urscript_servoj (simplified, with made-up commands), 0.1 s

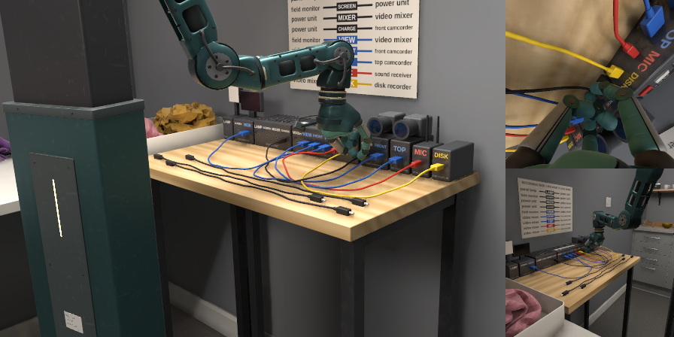R joints 38 15 83 -2 -104 -25, 449 -254 37, 55 -13 -83, 80 -20 56, 15, tips 0 28 104, 8 5 152, -9 5 152. Torso joints 772. Base. Camera -724 -786 355, 79 55 -26, 56 -83 -5
servoj([0.6682, 0.2590, 1.4494, -0.0406, -1.8068, -0.4359])
rq_move(229)
set_thumb([0.000, 0.028, 0.104])
set_index([0.008, 0.005, 0.152])
set_middle([-0.009, 0.005, 0.152])
set_torso([0.772])
set_base([0.000, 0.000, 0.0000])

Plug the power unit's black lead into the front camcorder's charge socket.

servoj([0.6645, 0.2592, 1.4465, -0.0376, -1.7907, -0.4342])
rq_move(215)
set_index([0.012, 0.008, 0.154])
set_middle([-0.015, 0.008, 0.155])
set_base([0.000, 0.000, -0.0001])
